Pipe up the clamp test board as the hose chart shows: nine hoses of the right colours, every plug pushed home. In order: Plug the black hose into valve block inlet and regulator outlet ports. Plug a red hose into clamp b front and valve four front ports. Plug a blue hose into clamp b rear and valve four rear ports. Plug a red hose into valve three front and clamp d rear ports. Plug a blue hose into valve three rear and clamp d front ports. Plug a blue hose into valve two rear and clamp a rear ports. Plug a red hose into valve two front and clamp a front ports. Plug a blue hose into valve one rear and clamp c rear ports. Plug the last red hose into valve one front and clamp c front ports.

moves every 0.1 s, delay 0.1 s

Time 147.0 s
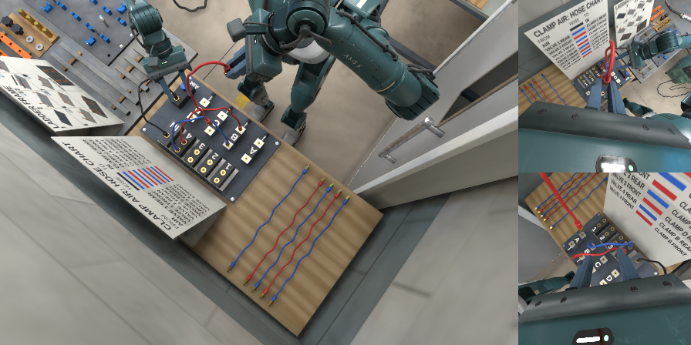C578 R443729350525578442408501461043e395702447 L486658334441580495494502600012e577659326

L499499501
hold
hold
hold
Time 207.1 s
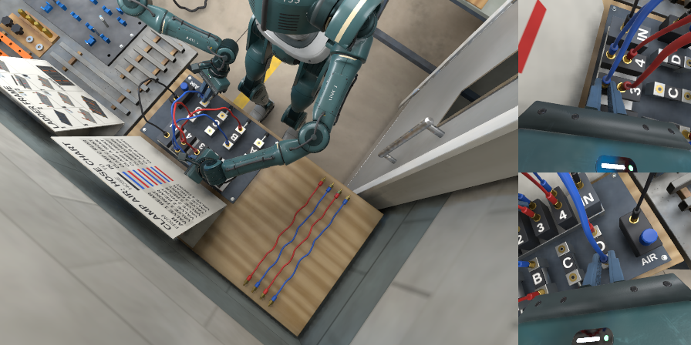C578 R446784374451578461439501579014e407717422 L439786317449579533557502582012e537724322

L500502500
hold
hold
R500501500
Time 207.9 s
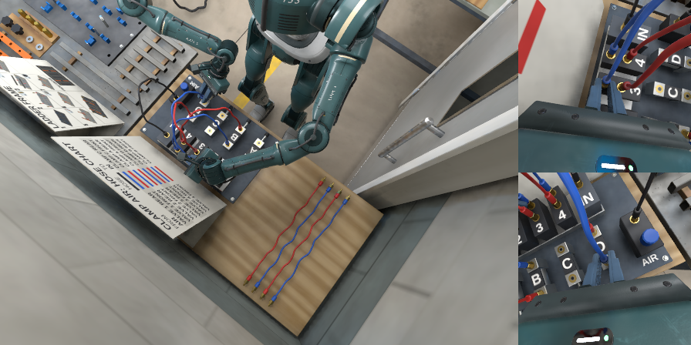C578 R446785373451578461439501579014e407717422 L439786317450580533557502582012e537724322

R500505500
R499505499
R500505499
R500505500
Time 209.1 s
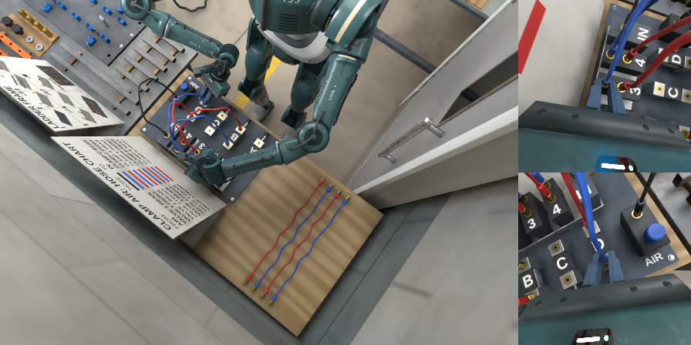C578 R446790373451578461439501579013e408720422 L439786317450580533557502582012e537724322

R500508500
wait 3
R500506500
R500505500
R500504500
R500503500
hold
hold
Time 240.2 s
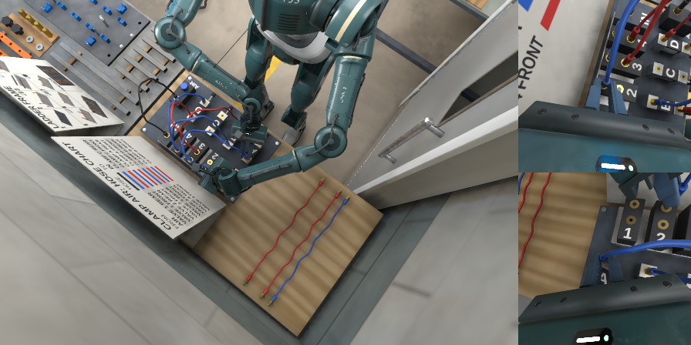C578 R487784319486577438403501523013e436715393 L451783309449580532554501584014e548720318

L500505500
L500505500
L500506500
L500507500
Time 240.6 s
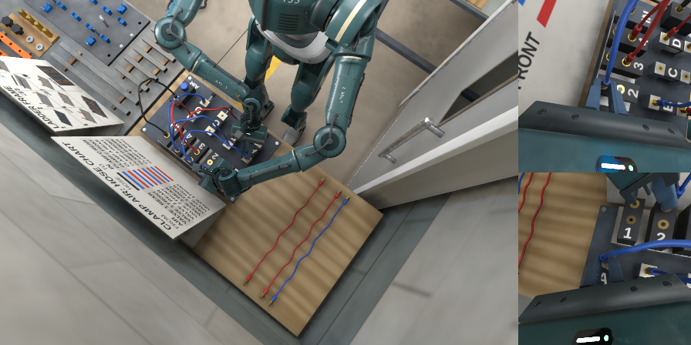C578 R487784319486577438403501523013e436715393 L451784309449580532554501584014e548721318

L500508500
L501509500
L501510500499500499500
L501511500
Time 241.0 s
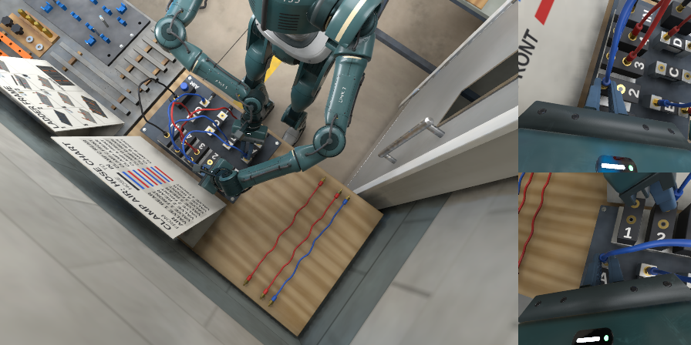C578 R487784319486577438403501523013e436715393 L451785309448579532554502584014e548722318

L501511500
hold
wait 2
L501505500
L501503500
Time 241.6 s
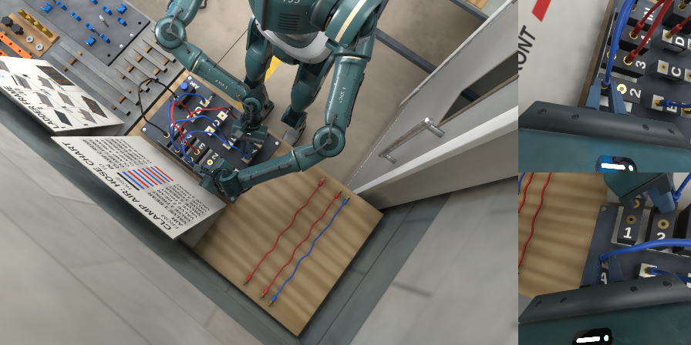C578 R487784319486577438403501523013e436716393 L451786309448580532554502584014e548722319

L501501500
hold
hold
R500501500
R501503500
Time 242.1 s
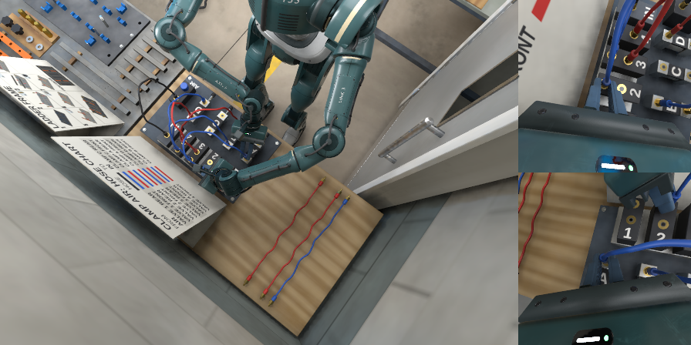C578 R487784319486577438403501523013e436715393 L451786309449580531554502584014e548722318

R501504500
R501504500
R500504500
R500505500
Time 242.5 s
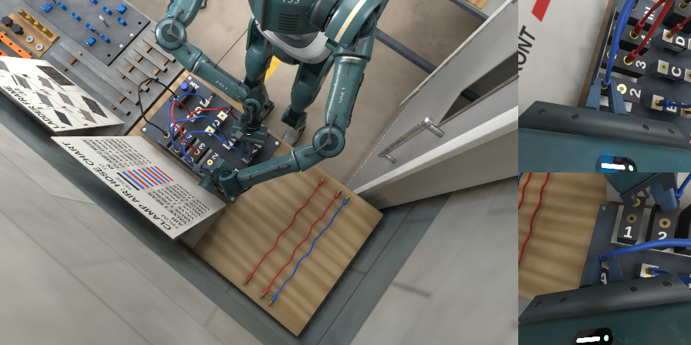C578 R487786319486577438403501523013e436717393 L451786309449580531554502584014e548722318

R500505501
R500505501
R500505500
R501505499
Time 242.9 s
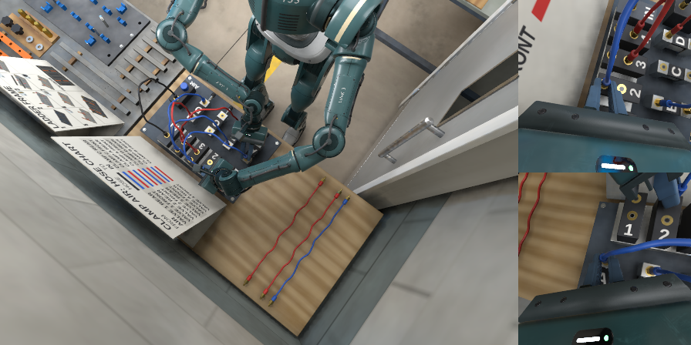C578 R487788320486577438403501523013e436718393 L451786309449580531554502584014e548722318

R500505500
R500506500
R500507499
R500507499
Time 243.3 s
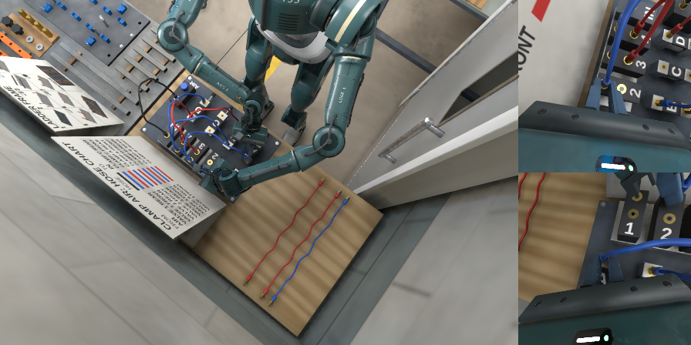C578 R487789319486577438403501523013e437719394 L451786309449580531554502584014e548722318

R500509500
R500510500
R500510500
R500508500
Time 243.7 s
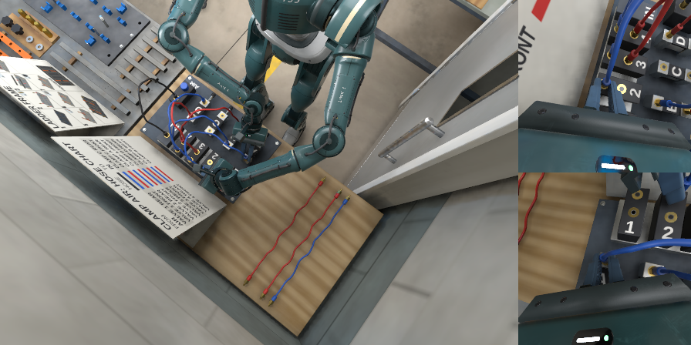C578 R487790319486577438403501523012e437720394 L451786309449580531554502584014e548722318

hold
hold
R500506500
R500505500
R500503500
R500502500
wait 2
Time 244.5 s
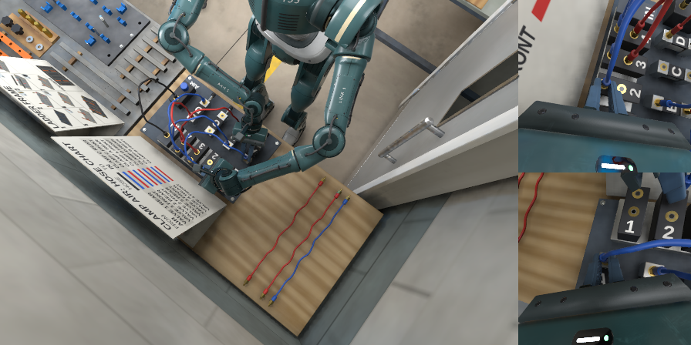C578 R487791319486577438403501523012e437720394 L451786309449580531554502584014e548722318

R501501500 L501500500
R501500500501500500514 L501500500500500499514
R501500500501500500508 L501500501500500500507
R500499500500500500500
L499499500
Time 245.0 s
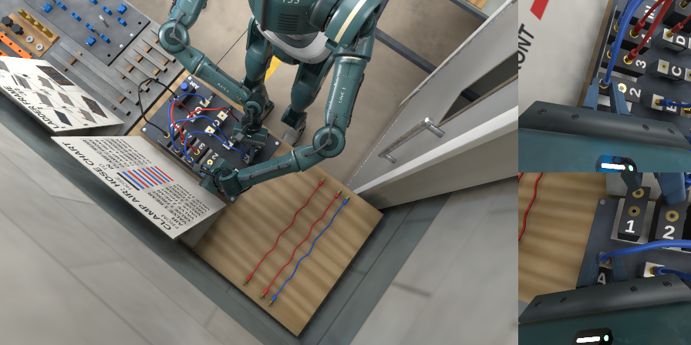C578 R488791319486578438403501523025e437720394 L451786309449580531554502584021e548722318

hold
L499499500
hold
hold
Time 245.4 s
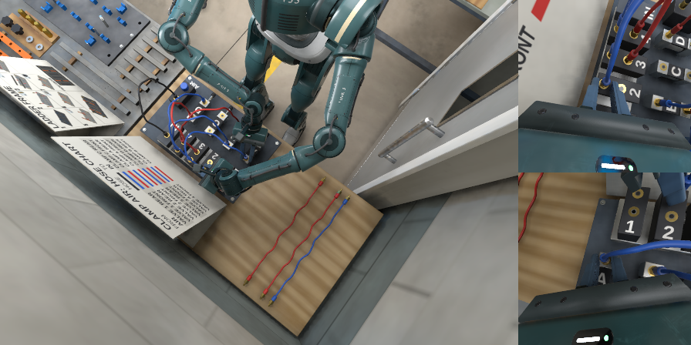C578 R488790319486577438403501523020e437720394 L451786309449580531554502584021e548722318

hold
R501498502 L503497498
R502496504 L507493495500500499500
R503491506 L514487493500499499500
R503488509e495490500 L521481490499498498500
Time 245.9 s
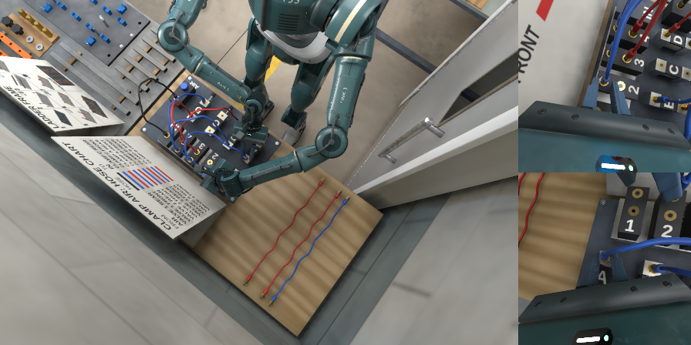C578 R488789321486577438403501523020e437719394 L453784308450581531554501584021e549721318

R503484511 L529476487498496496500
R503482511 L535473485497494493500e531474491
R503480512 L537473485496493492500
R504479511 L538474486495492491500
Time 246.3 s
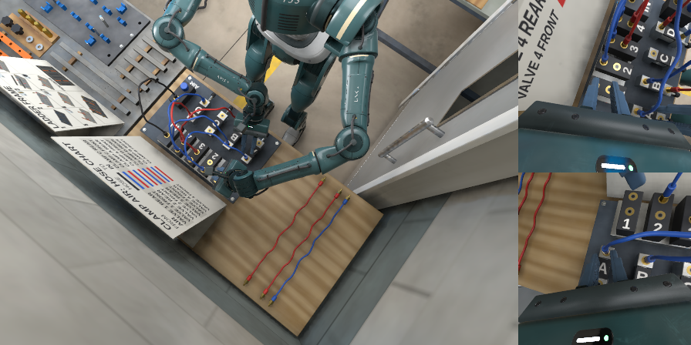C578 R489782325486577438403501523020e434715394 L466773302453585525548501588021e561713315

R503479510 L539475489496492490500
R503478508 L538476491496491490500
R503477508501500500500e497485499 L532482492497490489500
R503477507 L527490493499489488500e509483500
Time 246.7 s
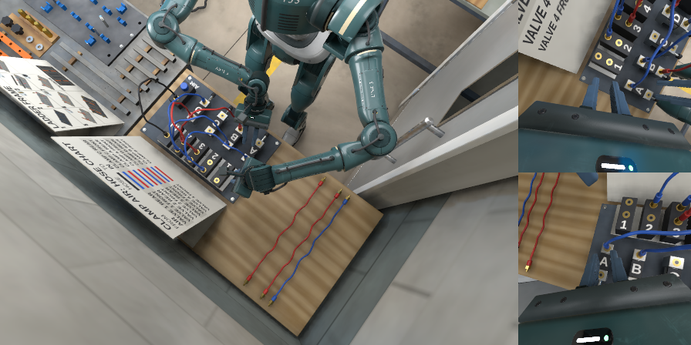C578 R491773330486577438403501523020e432711394 L483763298463592514536501593021e574704314

R502477507501499500500 L522497495501489487500
R500478508500498500500 L518501496501490487500
R498478508500498500500 L517504497501490487500
R497477506500497500500 L517503496501489488500
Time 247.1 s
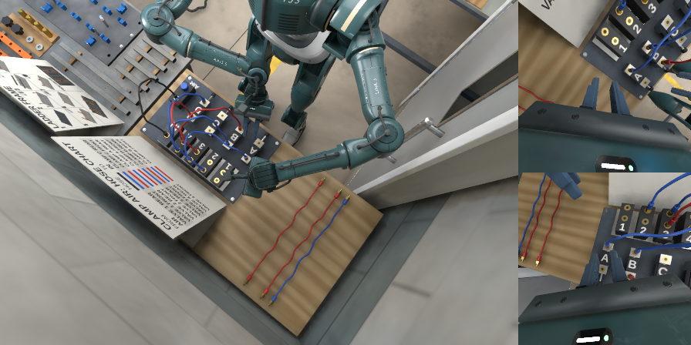C578 R491763333488578438402501521020e430705395 L493762296479597510520494598021e576698314

R495477505500496500500 L517503497501489488500
R492477505500496500500 L517502498500489488500
R491478506500495500500e487483511 L516502498500489488500
R491478505500495500500 L516502498501490488500e492495499
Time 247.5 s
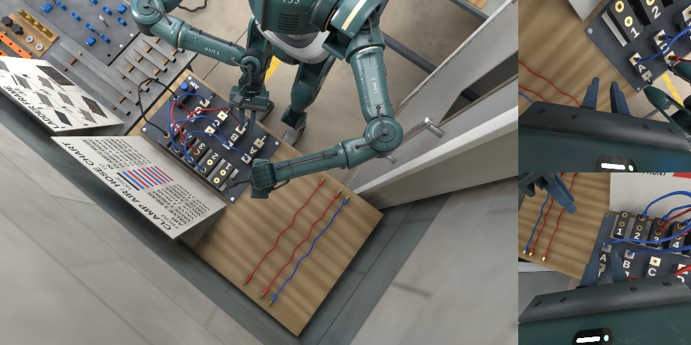C578 R488752336492578438401501514020e424697399 L502763295497600509500491600021e574695314

R490478505500495500500 L516502498501490487500
R490479505501495500500 L517502498501489487500
R491476505500495500500 L516499498501489488500
R492478506500495500500 L517501499501489488500
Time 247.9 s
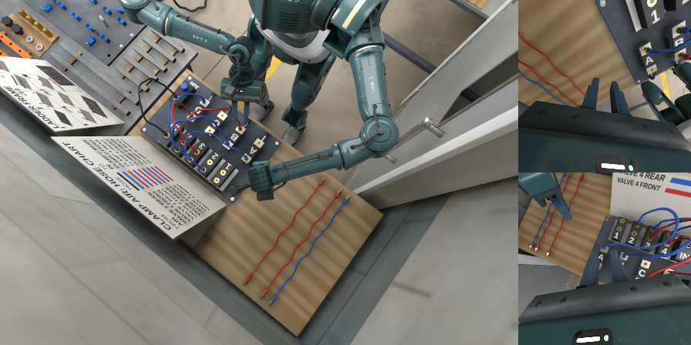C578 R484742338497578437400501507020e418692404 L509763295514598512483490598021e571694314

R490479506500495500500 L518501498501489488500
R487480505500494500505 L518501498501489487500
R484483506500494500500 L517501499501489487500
R482486508500494500500 L516501500500489488500
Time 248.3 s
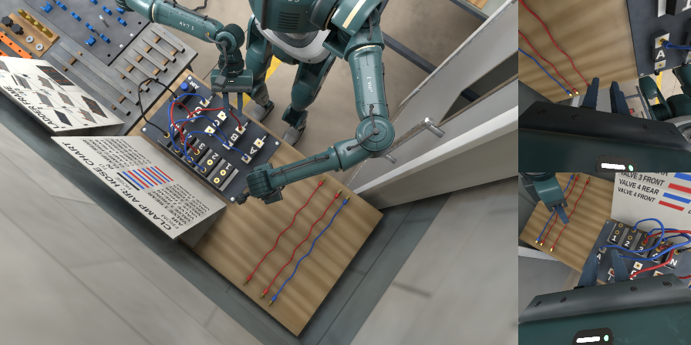C578 R479734340502578437400501498025e412688411 L517763295529594517465493594021e568694313

R480488508500493500500 L518502500501489488500
R480490507500493500503 L519503500502490488500
R479493506500494500500 L522507500503490488500
R477495505500494500503 L526511501504489489500
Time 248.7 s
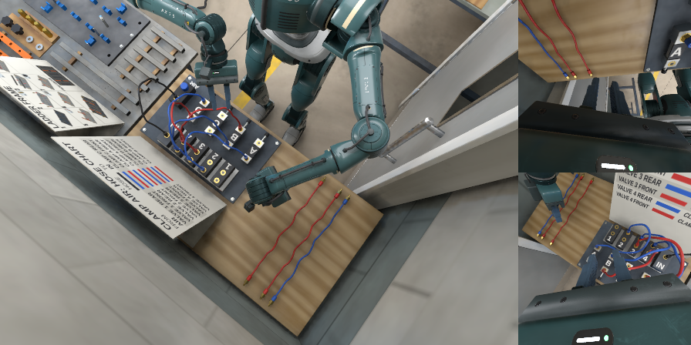C578 R471729343507578438401501489028e406688419 L524764295540588524452498588021e567695313

R477496506500493500500 L530515503506489490500
R477495507500493500503 L533518505507489490500e507509500
R478496507500493500500e491500526 L535520507508489490500
R478497506500494500503 L534520508508489491500
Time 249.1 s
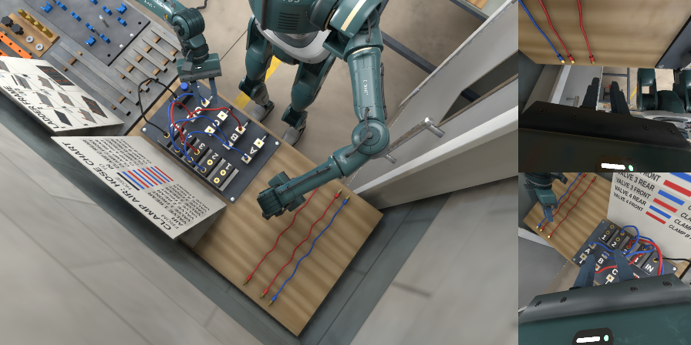C578 R462728345514578439402501479034e401690430 L537771297548579539438498579021e569699313

R478495505500494500500 L534521508508489491500
R479495506501493500503 L532521508507490491500
R477494506501493500500 L531525508507490491500
R477494506500494500500 L528529507507491492504
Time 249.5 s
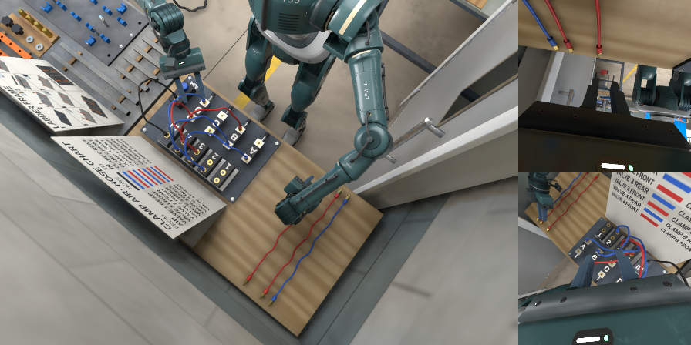C578 R453726348520578441405501470040e397690440 L551779302549567556426498568021e573705314

R480495505500494500500 L521531506505494494500
R483496504500495500503 L514531506502497497500
R488498504500497500500 L508524505
R493499503500498500500 L504516503500500500500e496506501
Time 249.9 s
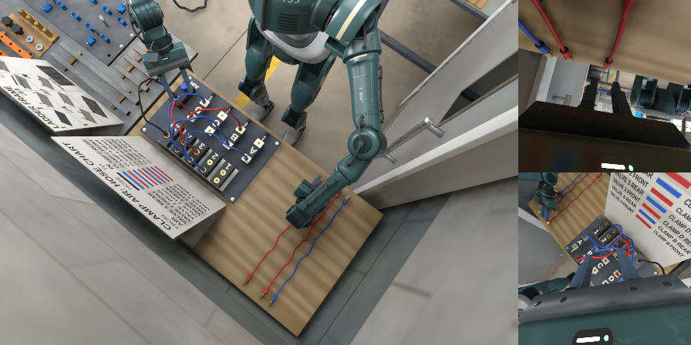C578 R444723350525578442407501462043e396692447 L559792305549559564421500561025e572715315

L501508501
hold
L500500500500500500503
hold
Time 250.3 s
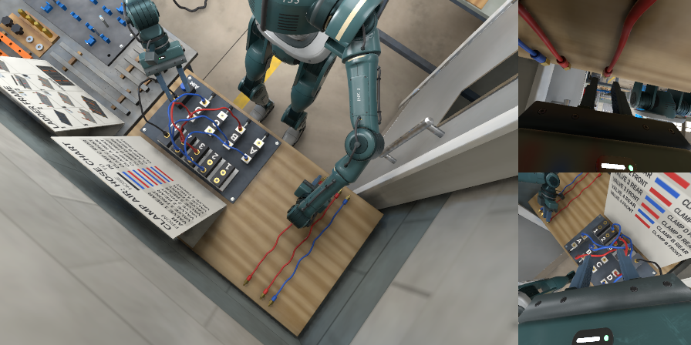C578 R443723350525578443408501461043e396692448 L560795305549559564421500561026e571717316

L500500500500500500494
hold
hold
hold
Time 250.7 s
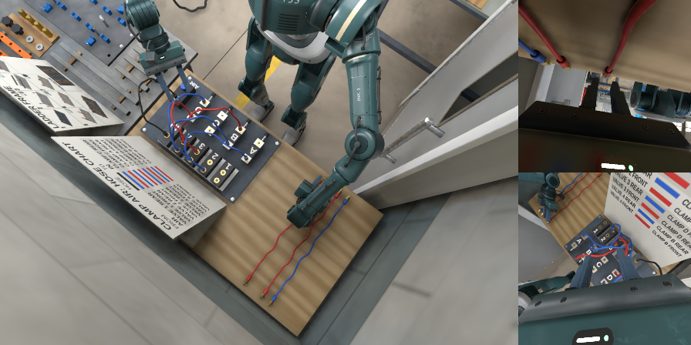C578 R443723350525578443408501461043e396692448 L560795305549559564421500561022e571717316

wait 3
L500502499
L500504499
L500505500
L500506500
L500506500
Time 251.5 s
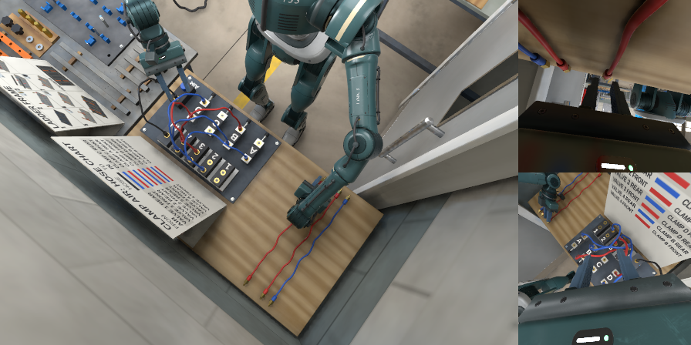C578 R443723350525578443408501461043e396692448 L560796305549559564421500561022e570718316

L499506500
L499505500
L500504500
L500502501
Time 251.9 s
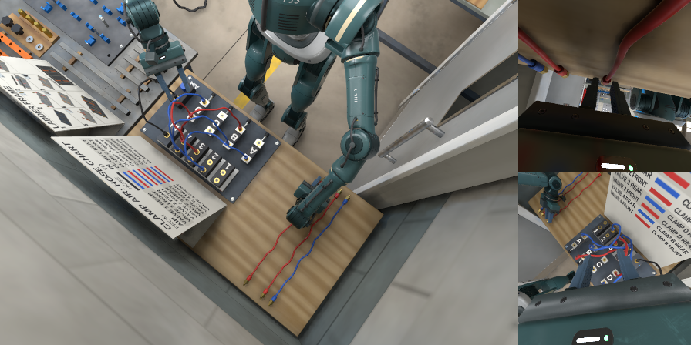C578 R443723350525578443408501461043e396692448 L560799305549559564421500561022e568719316

hold
hold
L500500499499499500478
hold
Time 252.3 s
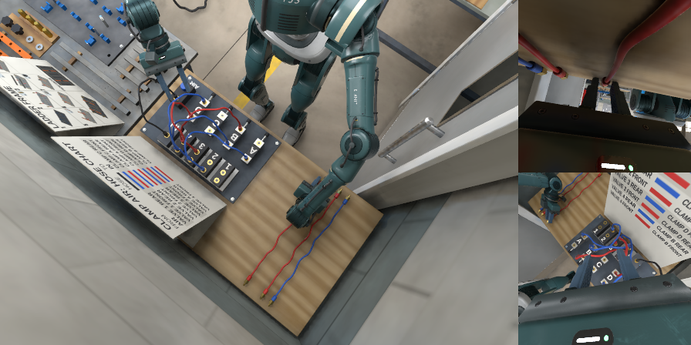C578 R443723350525578443408501461043e396692448 L560799305549559564421500561022e568720316

L500500500500500500500
hold
hold
hold
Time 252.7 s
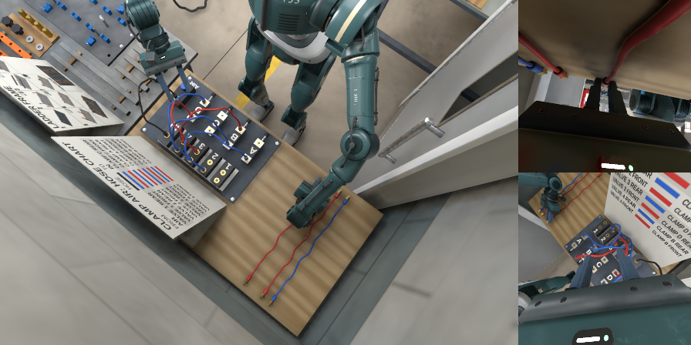C578 R443723350525578443408501461043e396692448 L560799305549559564421500561014e568720316

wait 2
L500498499
L499495499
L499491498
L499488498499500501500
L497484496
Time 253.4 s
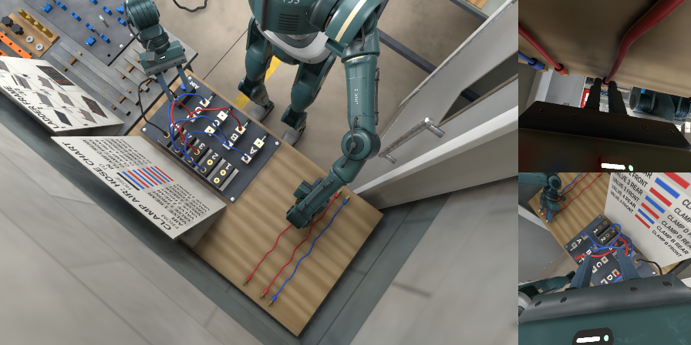C578 R443723350525578443408501461043e396692448 L559797305549559564421500561014e569718316

L494480494498500502500
L491476492497500502500
L490472489496500503500
L489468487496500504500e505478497
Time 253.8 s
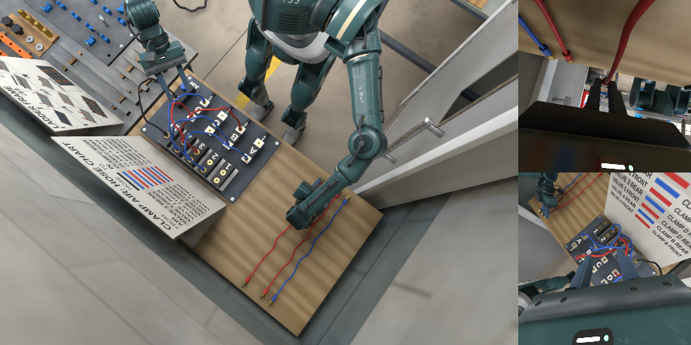C578 R443723350525578443408501461043e396692448 L557789302548563562421500561014e572713315

L489465485495500505500
L487463482493500505500
L486462480492500506500
L486463480492500507500
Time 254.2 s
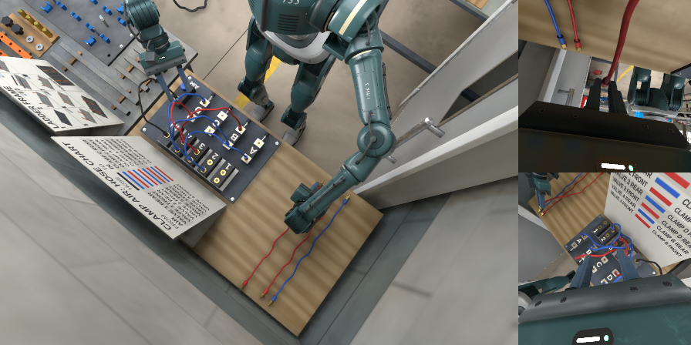C578 R443723350525578443408501461043e396693448 L552775296543571556421500561014e575704314

L486463479492500507500
L485464478491500507500e500480500
L485464478491500507500
L485465479490500507500
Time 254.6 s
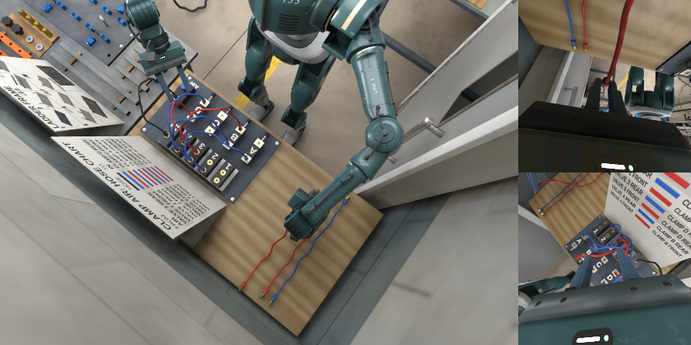C578 R443723350525578442408501461043e395691448 L545757285534583545421500561014e576693314

L486465480491500507500
L486464481492500507500
L487465483492500506500
L487468485492500506500e494483503
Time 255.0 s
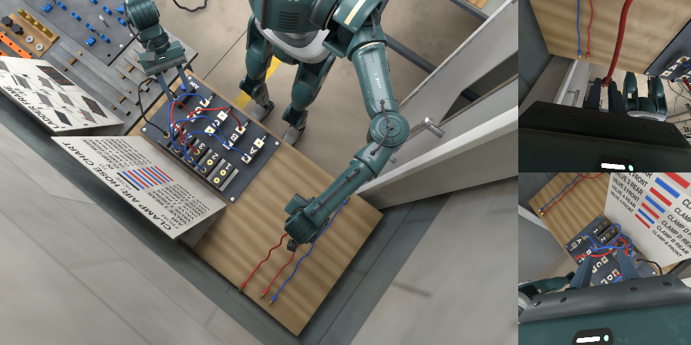C578 R443723350525578443408501461043e395691448 L540744278527590535421500561014e575689314

L487470487493500505500
L489472488494500504500
L491476489495500504500
L493480491496500504500
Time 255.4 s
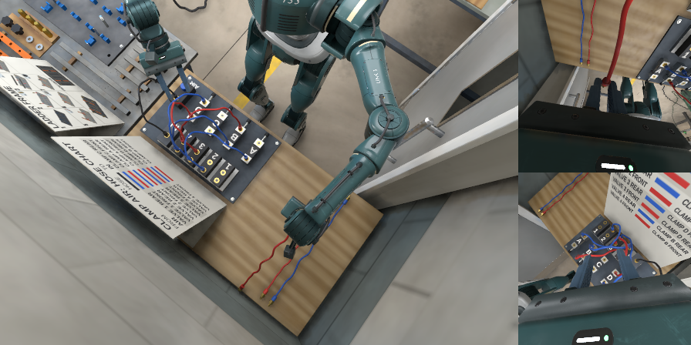C578 R443723350525578443408501461043e396693448 L535731272520595525421501561014e572683315

L493482493497500503500
L494484494497500502500
L496487495497500501500
L496487496498500501500
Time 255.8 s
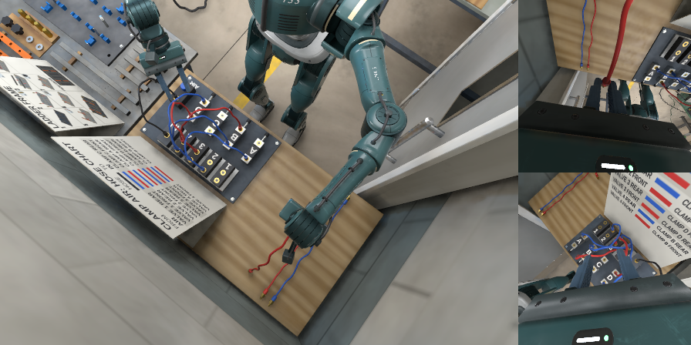C578 R443723350525578443408501461043e396693448 L532723268516597520421500561014e569680316

L496487497498500502500
L497487497
L498487497498500501500
L497487498498501501500
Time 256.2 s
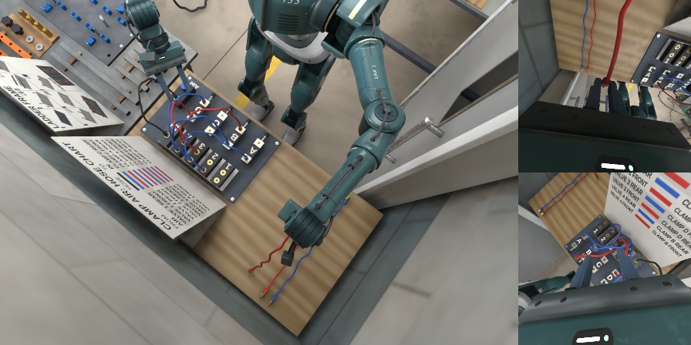C578 R443723350525578443408501461043e396693448 L531718267514598517421500561014e568678316

L496487499498501502500
L495486500498501502500
L494483502497501503500
L492480504496502503500
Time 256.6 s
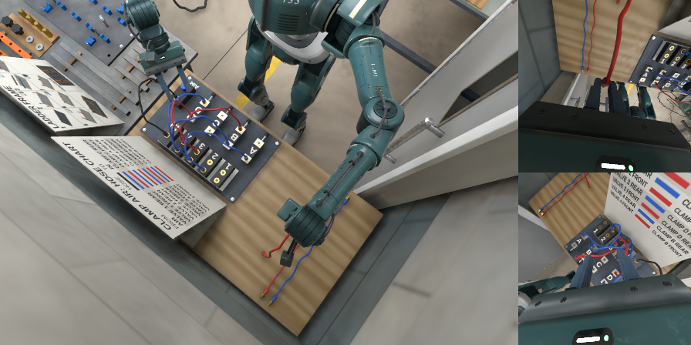C578 R443723350525578443408501461043e396693448 L529712266512598514421500562014e566675317

L492478506496503504500e504487504
L489476508496504504500
L488474510496504505500
L486472513495505506500
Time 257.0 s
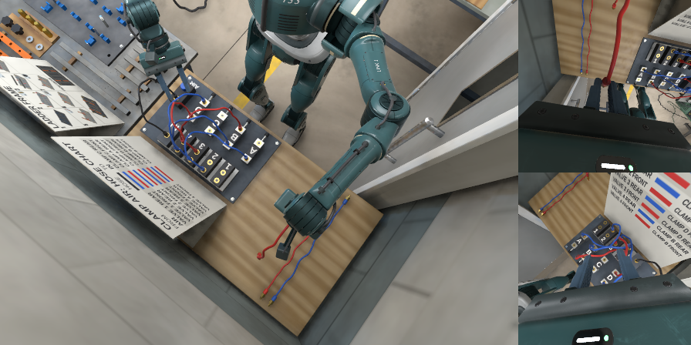C578 R444723350525578443408501461043e396693448 L526703268507599508424500565014e568670319

L486470516494506506500
L485468519494507507500
L483468521494507507500
L483469523494508507500e508487507
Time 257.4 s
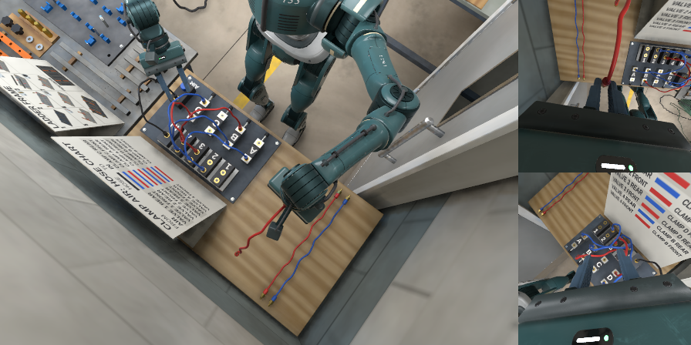C578 R444723350525578443408501461043e396693448 L519690274499600499430500571014e571666321

L483470525494508508500
L484473526495508508500
L485476527496509508500
L485479527496509508500
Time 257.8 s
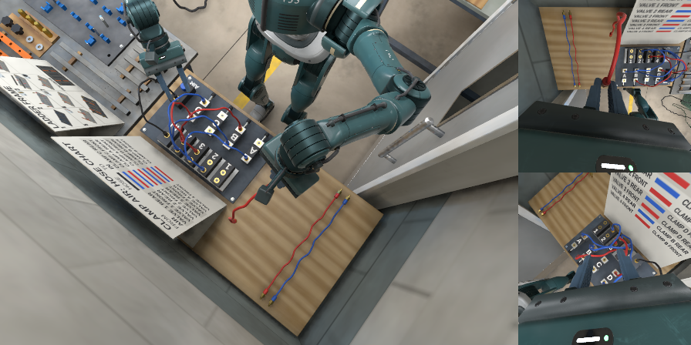C578 R444723350525578443408501461043e396692448 L512678284487599491439500579014e574661324

L485481528496510508500
L485483529497510508500e506494505
L486485530497510507500
L487487530497510507500
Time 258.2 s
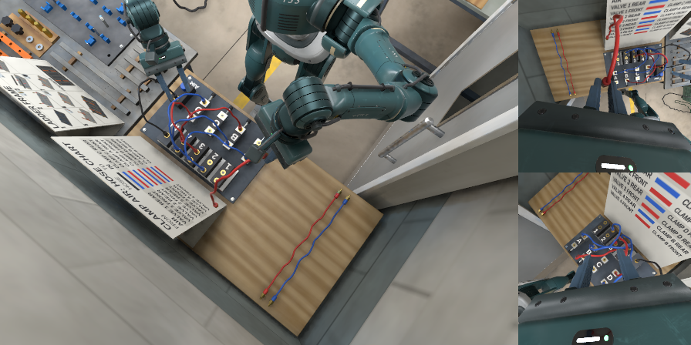C578 R444723350525578443408501461043e396692448 L505670296475596488451498587014e576659325

L487488529498510508500
R500500500 L487490529498510508500
L486492529498510508500
L486492530498510507500
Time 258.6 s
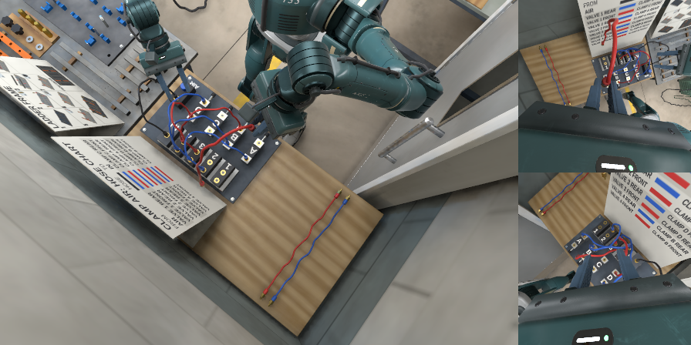C578 R443723350525578443408501461043e396693448 L498665308463592488464498593014e578659326

L485492530498510507500e501497502
L486491528498510507500
L488491527498509507500
L490491525498508506500
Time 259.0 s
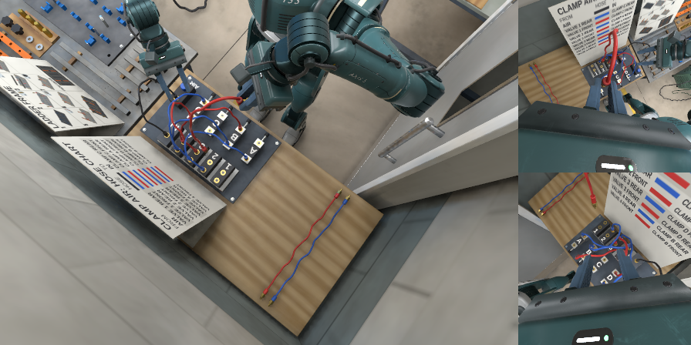C578 R443723350525578443408501461043e396693448 L492661320452587491478498598014e579658327

L491492522498507506500
L493493518499507505500
L494494516499506504500
L495496513499504503500
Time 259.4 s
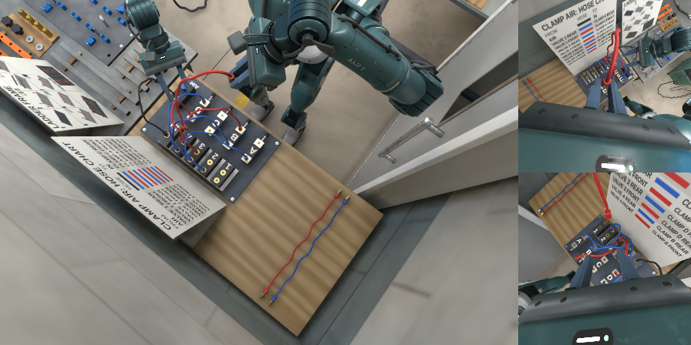C578 R443723350525578443408501461043e396693448 L487658330444582495491500600014e578657327

L496497510499503503500
L498498507
L499499504500502501500
hold
